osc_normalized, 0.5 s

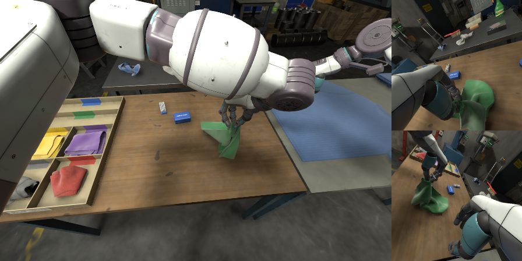R 640 -439 1034, 0 0 -100, 50 86 0, 44, tips 21 26 153, 30 90 154, 6 90 154. L 561 -188 1005, 0 -1 -100, -82 -57 0, 0, tips 16 -49 152, 31 -66 154, 5 -71 154. Base. Head -6 50. Camera 204 -8 1409, 63 -6 -77, -10 -100 0

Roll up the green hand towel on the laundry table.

[-0.027, 0.011, -0.009, 0.000, 0.000, -0.049, 0.26, 0.000, 0.000, 0.000, 0.000, 0.000, 0.000, 0.000, 0.000, 0.000, 0.043, 0.017, -0.069, 0.000, 0.000, -0.064, 1.00, 0.000, 0.000, 0.000, 0.000, 0.000, 0.000, 0.000, 0.000, 0.000, 0.000, 0.000, 0.000, 0.000, 0.000]
